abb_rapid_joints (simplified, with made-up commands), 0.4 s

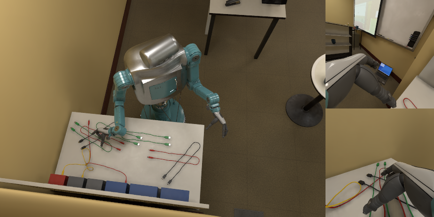R joints -11 11 21 116 -45 -107 146, 215 -568 67, 26 -72 -65, -94 -33 -1, 69, tips 17 -10 124, 15 106 124, 6 43 74. L joints 11 -1 4 123 10 -69 57, 530 197 192, 53 -62 -58, -76 -65 0, 96, tips 15 12 123, 21 -106 124, 4 -106 125. Torso joints 380. Base. Camera 861 -245 1781, -37 11 -92, 39 92 -4
T_ROB_R: MoveAbsJ [-11.2,11.1,21.3,115.8,-45.0,-106.7,146.4], v10, fine, tool0;
T_ROB_R: g_MoveTo 69.1;
T_ROB_R: Set_thumb [16.9,-9.8,123.9];
T_ROB_R: Set_index [15.2,105.5,123.8];
T_ROB_R: Set_middle [6.0,43.2,74.5];
T_ROB_L: MoveAbsJ [11.2,-0.9,4.1,123.5,9.9,-68.7,56.9], v10, fine, tool0;
T_ROB_L: g_MoveTo 96.0;
T_ROB_L: Set_thumb [15.2,12.0,123.1];
T_ROB_L: Set_index [21.2,-105.7,124.2];
T_ROB_L: Set_middle [4.1,-106.2,125.3];
Set_torso [380.5];
Set_base [0.0,0.0,0.0];

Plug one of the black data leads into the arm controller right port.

T_ROB_R: MoveAbsJ [-11.8,11.9,24.4,115.4,-43.3,-106.2,145.4], v50, fine, tool0;
T_ROB_R: g_MoveTo 55.5;
T_ROB_R: Set_thumb [15.5,1.9,124.3];
T_ROB_R: Set_index [15.3,94.7,125.2];
T_ROB_R: Set_middle [5.7,43.3,74.1];
Set_base [0.1,-0.1,0.0];
